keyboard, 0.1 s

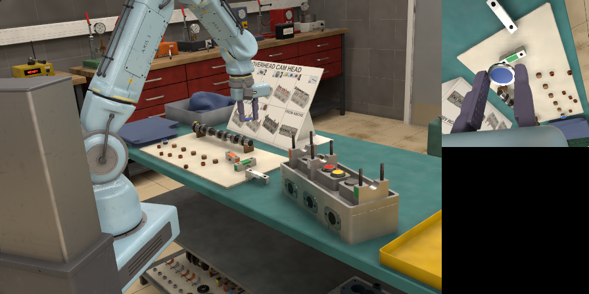R 35 334 1247, 0 100 0, -94 0 -35, 29. Base. Camera 535, -3 32 95, 100 9 0

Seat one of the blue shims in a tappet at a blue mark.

> d12 r3 s16 x29
